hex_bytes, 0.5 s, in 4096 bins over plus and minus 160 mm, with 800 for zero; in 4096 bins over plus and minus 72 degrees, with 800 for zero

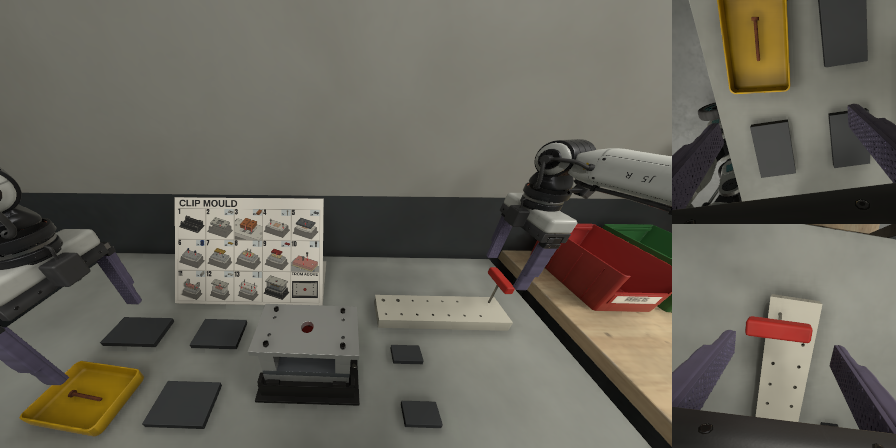R 405 363 404, 0 100 0, -3 0 -100, 97. L -400 350 231, 0 100 0, 3 0 100, 128. Base. Camera 526, 0 51 86, 100 0 0

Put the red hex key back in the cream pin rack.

659AD9600800800800000800800800800800800003800800800
